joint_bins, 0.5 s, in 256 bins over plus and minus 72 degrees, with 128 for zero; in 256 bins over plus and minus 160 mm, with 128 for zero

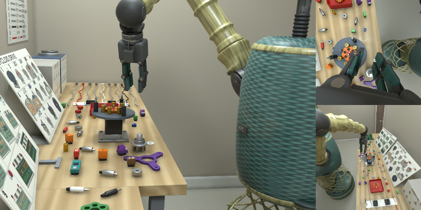R joints 153 29 45 123 -46 -82 -2, 521 -144 194, -13 -28 -95, -89 46 -2, 33. Torso joints 450. Camera 668 894 375, -21 -95 -23, -98 20 5

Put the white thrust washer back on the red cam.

123 110 129 132 136 121 137 75 128
